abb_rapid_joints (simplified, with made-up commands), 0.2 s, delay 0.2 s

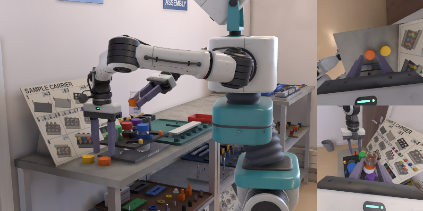R joints 106 68 -115 137 47 -26 47, 455 -86 181, 56 65 -50, 76 -65 0, 46. L joints 102 28 -113 90 101 -73 133, 497 138 49, 0 0 -100, 97 -25 0, 53. Torso joints 358. Base. Camera -61 1422 446, 27 -95 -17, -96 -27 -2
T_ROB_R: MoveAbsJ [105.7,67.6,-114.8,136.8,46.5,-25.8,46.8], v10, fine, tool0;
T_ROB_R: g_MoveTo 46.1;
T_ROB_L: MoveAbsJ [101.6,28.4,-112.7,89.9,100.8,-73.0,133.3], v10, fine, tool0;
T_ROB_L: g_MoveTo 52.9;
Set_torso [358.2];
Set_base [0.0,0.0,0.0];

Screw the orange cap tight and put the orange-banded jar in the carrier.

T_ROB_R: MoveAbsJ [105.7,67.7,-114.7,136.8,46.4,-25.9,46.9], v10, fine, tool0;
T_ROB_R: g_MoveTo 36.2;
T_ROB_L: MoveAbsJ [98.3,28.0,-113.7,89.2,98.3,-70.5,133.7], v80, fine, tool0;
